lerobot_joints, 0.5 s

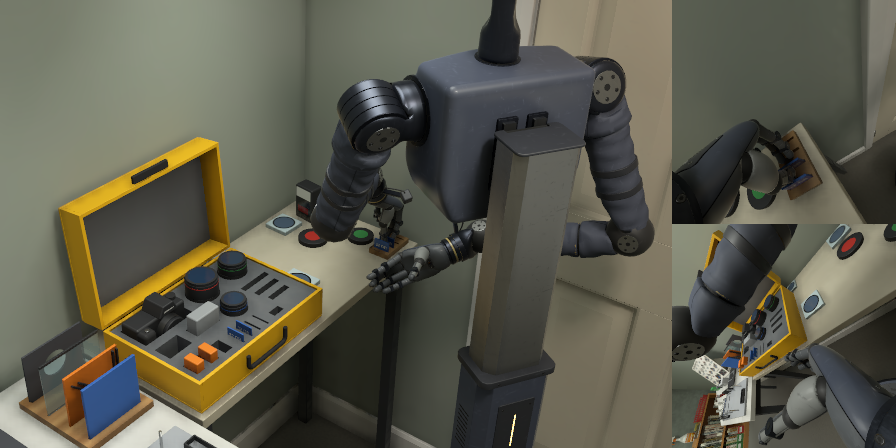R joints -18 20 -45 105 72 -37 27, 174 112 161, -51 86 -9, 78 42 -46, 96, tips 15 -12 123, 21 106 124, 4 106 125, -13 107 122, -28 104 102. L joints 24 4 -44 66 32 -53 -24, 498 -29 40, -5 8 -100, -54 84 9, 11, tips 15 -34 125, 24 -60 126, 6 -60 125, -10 -40 66, -22 -39 59. Torso joints 879. Base. Camera -1264 837 1290, 79 -32 -53, -36 -93 3
{"right_j1.pos": -18.2, "right_j2.pos": 20.1, "right_j3.pos": -44.7, "right_j4.pos": 105.2, "right_j5.pos": 72.4, "right_j6.pos": -37.4, "right_j7.pos": 27.1, "right_grip.pos": 100, "right_thumb_x.pos": 15.0, "right_thumb_y.pos": -12.0, "right_thumb_z.pos": 123.1, "right_index_x.pos": 21.1, "right_index_y.pos": 105.7, "right_index_z.pos": 124.2, "right_middle_x.pos": 4.0, "right_middle_y.pos": 106.2, "right_middle_z.pos": 125.3, "right_ring_x.pos": -12.5, "right_ring_y.pos": 106.7, "right_ring_z.pos": 121.6, "right_little_x.pos": -28.1, "right_little_y.pos": 104.4, "right_little_z.pos": 102.2, "left_j1.pos": 24.3, "left_j2.pos": 3.6, "left_j3.pos": -43.7, "left_j4.pos": 66.1, "left_j5.pos": 31.9, "left_j6.pos": -53.0, "left_j7.pos": -24.4, "left_grip.pos": 12, "left_thumb_x.pos": 14.8, "left_thumb_y.pos": -33.7, "left_thumb_z.pos": 124.5, "left_index_x.pos": 23.8, "left_index_y.pos": -60.2, "left_index_z.pos": 125.8, "left_middle_x.pos": 6.5, "left_middle_y.pos": -59.9, "left_middle_z.pos": 125.5, "left_ring_x.pos": -9.8, "left_ring_y.pos": -39.8, "left_ring_z.pos": 65.8, "left_little_x.pos": -21.6, "left_little_y.pos": -39.2, "left_little_z.pos": 59.1, "t1.pos": 878.8, "forward.pos": 0.0, "left.pos": 0.0, "turn_left.pos": 0.0}

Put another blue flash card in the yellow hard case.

{"right_j1.pos": -18.2, "right_j2.pos": 20.1, "right_j3.pos": -44.7, "right_j4.pos": 105.2, "right_j5.pos": 72.4, "right_j6.pos": -37.4, "right_j7.pos": 27.1, "right_grip.pos": 100, "right_thumb_x.pos": 14.9, "right_thumb_y.pos": -11.9, "right_thumb_z.pos": 123.1, "right_index_x.pos": 21.1, "right_index_y.pos": 105.6, "right_index_z.pos": 124.3, "right_middle_x.pos": 3.9, "right_middle_y.pos": 106.2, "right_middle_z.pos": 125.3, "right_ring_x.pos": -12.6, "right_ring_y.pos": 106.7, "right_ring_z.pos": 121.6, "right_little_x.pos": -28.2, "right_little_y.pos": 104.3, "right_little_z.pos": 102.2, "left_j1.pos": 24.3, "left_j2.pos": 3.6, "left_j3.pos": -43.7, "left_j4.pos": 66.2, "left_j5.pos": 31.9, "left_j6.pos": -53.1, "left_j7.pos": -24.3, "left_grip.pos": 0, "left_thumb_x.pos": 15.4, "left_thumb_y.pos": -42.1, "left_thumb_z.pos": 122.9, "left_index_x.pos": 23.6, "left_index_y.pos": -50.6, "left_index_z.pos": 124.8, "left_middle_x.pos": 6.5, "left_middle_y.pos": -52.2, "left_middle_z.pos": 124.7, "left_ring_x.pos": -9.8, "left_ring_y.pos": -39.9, "left_ring_z.pos": 65.1, "left_little_x.pos": -21.4, "left_little_y.pos": -39.2, "left_little_z.pos": 59.1, "t1.pos": 878.8, "forward.pos": 0.1, "left.pos": 0.1, "turn_left.pos": 0.0}
